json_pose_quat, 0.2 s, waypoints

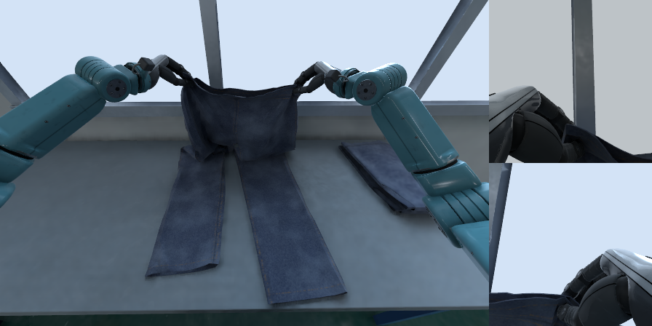R 743 -165 313, 50 60 -63, 84 -15 52, 0, tips 15 43 122, 21 57 125, 4 55 124. L 749 171 333, 50 -67 -56, -84 -22 -49, 0, tips 15 -42 122, 20 -55 125, 4 -54 124. Base. Head 0 40. Camera 199 0 466, 77 0 -64, 0 -100 0
{"right": {"position": [0.743, -0.165, 0.313], "rotation": [0.029, -0.625, -0.651, -0.430], "gripper": 0.000, "thumb": [0.015, 0.043, 0.122], "index": [0.021, 0.057, 0.125], "middle": [0.004, 0.055, 0.124]}, "left": {"position": [0.749, 0.171, 0.333], "rotation": [0.070, 0.625, -0.622, 0.466], "gripper": 0.000, "thumb": [0.015, -0.042, 0.122], "index": [0.020, -0.055, 0.125], "middle": [0.004, -0.054, 0.124]}, "base": [0.000, 0.000, 0.000], "head": [0.000, 0.699]}

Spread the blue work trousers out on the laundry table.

{"right": {"position": [0.713, -0.166, 0.263], "rotation": [0.082, -0.630, -0.651, -0.414], "thumb": [0.018, 0.064, 0.112], "index": [0.020, 0.040, 0.118], "middle": [0.005, 0.049, 0.121]}, "left": {"position": [0.715, 0.170, 0.273], "rotation": [0.129, 0.623, -0.626, 0.451], "thumb": [0.018, -0.065, 0.111], "index": [0.020, -0.038, 0.117], "middle": [0.005, -0.048, 0.121]}, "head": [0.010, 0.699]}
